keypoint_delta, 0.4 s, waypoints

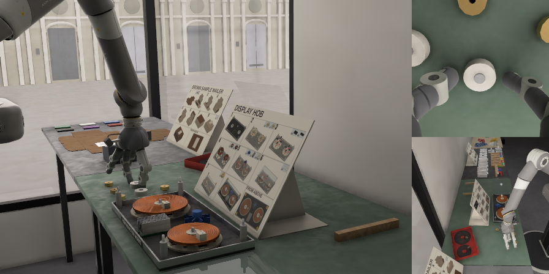R -242 415 1470, 0 100 0, -63 0 78, 52, tips 0 -38 176, 30 124 157, 0 37 178, -30 123 159. Base. Camera 1292, -1 19 98, 100 4 0

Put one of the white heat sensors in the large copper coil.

R499502499498500505504500498t500504500i500499500m500496500r500502498
